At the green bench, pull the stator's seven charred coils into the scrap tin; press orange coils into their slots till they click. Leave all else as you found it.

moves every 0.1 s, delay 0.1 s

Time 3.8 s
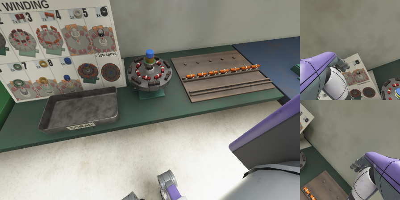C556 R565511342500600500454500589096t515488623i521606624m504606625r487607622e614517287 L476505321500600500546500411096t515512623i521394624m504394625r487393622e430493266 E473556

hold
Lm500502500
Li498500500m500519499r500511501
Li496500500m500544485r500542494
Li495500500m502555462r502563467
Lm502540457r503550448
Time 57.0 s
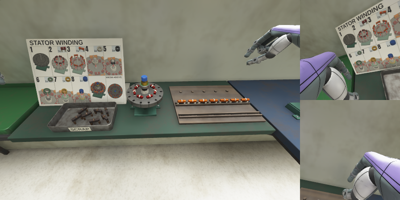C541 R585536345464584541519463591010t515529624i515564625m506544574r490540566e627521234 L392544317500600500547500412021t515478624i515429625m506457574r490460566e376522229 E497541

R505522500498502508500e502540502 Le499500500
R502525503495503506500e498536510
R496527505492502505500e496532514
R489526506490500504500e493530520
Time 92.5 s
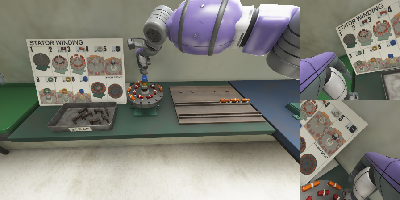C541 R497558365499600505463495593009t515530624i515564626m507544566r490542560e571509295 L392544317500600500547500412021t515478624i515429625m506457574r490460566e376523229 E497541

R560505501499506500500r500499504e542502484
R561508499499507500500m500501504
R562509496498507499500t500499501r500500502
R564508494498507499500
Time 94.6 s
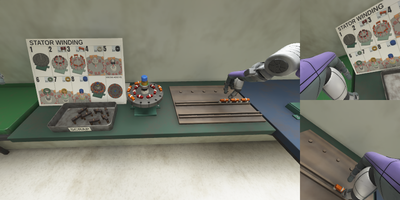C541 R589580353500600500496500600010t515529625i515564626m506543574r490540566e618524259 L392544317500600500547500412021t515478624i515429625m506457574r490460566e376522230 E497541

R498516500
R500516500t500504500i500496500
R501511501t500506500i501494500
R501505501t500506500i501494500
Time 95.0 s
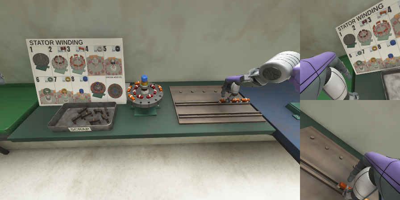C541 R588586353500600500496500600005t515532625i516561626m506543574r490540566e618526260 L392544317500600500547500412021t515478624i515429625m506457574r490460566e376522229 E497541

Rt500506500i501494500
R500501500
Rt501507497i501493497m500500499r500500499
R500500500t501513495i502487495m501500497r500500497
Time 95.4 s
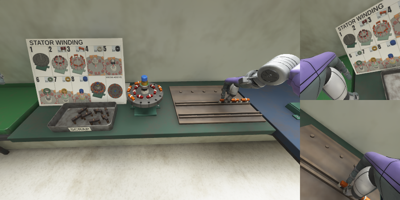C541 R588586353500600500496500600001t515535625i516558626m506543574r490540566e618526260 L392544317500600500547500412021t515478624i515429625m506457574r490460566e376522230 E497541

R500495500t502518493i503483493
R500487500m500500497r500500497
R498476501i502483493m500500497r500500497
R494468503500501500500m500500497
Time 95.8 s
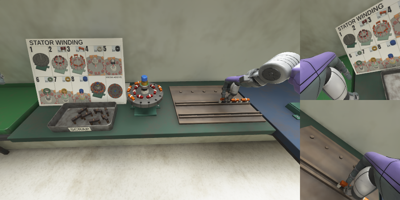C541 R588583353500600500496500600000t515536624i517558626m506543570r490540562e618524260 L392544317500600500547500412021t515478624i515429625m506457574r490460566e376522229 E497541

R478467508500503500500m500500497r500500497e492486511
R461472513501506500500e484483523
R448479517501508499500m500500497r500501497e476482532
R443487517500510499500e470485536
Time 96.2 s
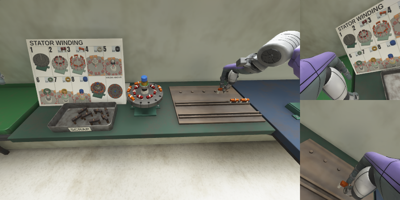C541 R577570357500600501502499600000t515536624i516557625m506544567r490540559e612518269 L392544317500600500547500412021t515478624i515429625m506457574r490460566e376523230 E497541

R439488517500511500500m500500497r500501498e462485540
R438489515501512500500e458487538
R436490512501512500500e454487535
R439493508501512500500m500501498r500501499e451487531
